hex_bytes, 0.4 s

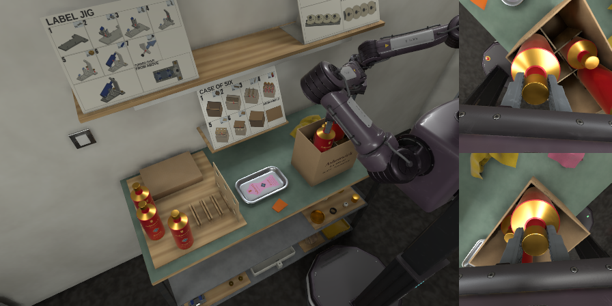R 504 858 1054, 0 100 0, 95 0 -31, 31. L 385 859 897, -1 100 0, 32 0 95, 32. Base. Camera 1214, -3 75 67, 100 4 0

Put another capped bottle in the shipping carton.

7F57F591D800800800FFF7FE7FE927800800800FFF800800800
